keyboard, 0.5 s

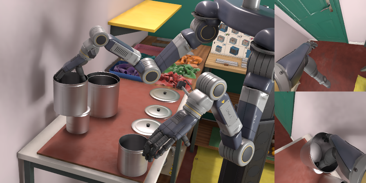R -205 628 1346, 9 100 1, -99 9 -10, 96, tips 10 0 124, 21 116 117, 4 112 120, -12 116 115, -27 112 97. L 147 609 906, 0 100 0, 86 0 50, 96, tips 15 29 113, 21 -123 113, 4 -123 114, -13 -124 111, -29 -119 91. Base. Camera 910, 4 42 91, 100 -9 0

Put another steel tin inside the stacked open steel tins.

R> d26 r31 w79 e4
